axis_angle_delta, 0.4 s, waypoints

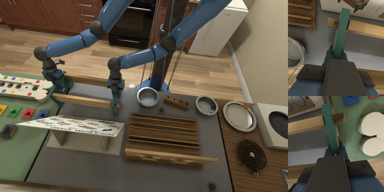R 567 -581 100, 25 10 -96, 13 -99 -7, 20. L 518 -215 106, 25 4 -97, 13 -99 0, 19. Base. Camera 902 14 833, -51 -7 -86, -27 96 8

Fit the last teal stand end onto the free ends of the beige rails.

right position: -0.2 0.5 0.2; rotation: -0.99 -0.15 -0.08 2.9; gripper: 0.0
left position: 0.1 -0.1 -0.2; rotation: -0.32 -0.95 0.07 0.3; gripper: 0.0
base: 0.0 0.0 0.0
